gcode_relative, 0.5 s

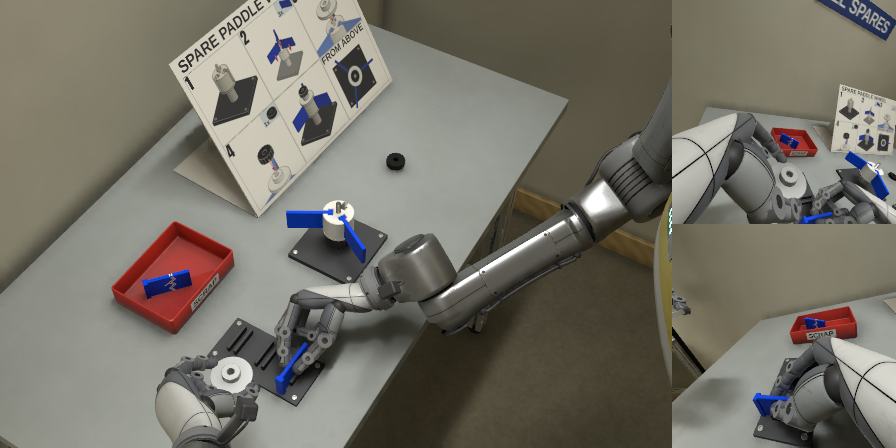R 528 -121 37, 32 72 -61, 92 -40 1, 2, tips 17 40 134, 25 58 136, 8 58 135, -11 43 69. L 584 -5 183, -32 -72 -61, -92 40 1, 31, tips 13 -17 134, 16 -80 136, 7 -49 67, -12 -46 60. Camera 373 521 1151, 9 -63 -77, -99 -14 0

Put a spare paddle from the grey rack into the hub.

T1 G91 G1 X-1.6 Y-11.3 Z37.6 A0.0 B0.0 C0.0 S0.0
T1 M100 (thumb) -0.6 -1.5 0.5
T1 M100 (index) -0.2 -0.3 -0.1
T1 M100 (middle) 0.4 0.1 -0.1
T1 M100 (ring) 0.0 0.6 -4.6
T2 G91 G1 X0.0 Y0.0 Z0.0 A0.0 B0.0 C0.0 S15.9
T2 M100 (thumb) -0.9 -0.1 0.5
